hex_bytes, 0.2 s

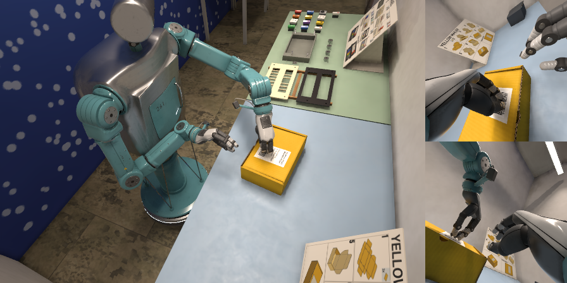R -10 693 564, 76 42 -49, 26 -89 -36, 23, tips 15 39 124, 21 82 128, 5 72 126. L 108 714 575, 0 100 2, -22 -2 97, 7, tips 15 -36 124, 22 -58 126, 4 -58 126. Base. Camera 1590, -8 75 65, 99 11 0

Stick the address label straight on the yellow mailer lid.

800800800800800800C2280080080080080080080080080081A821801800800800EE4800800800800800800800800800800800800
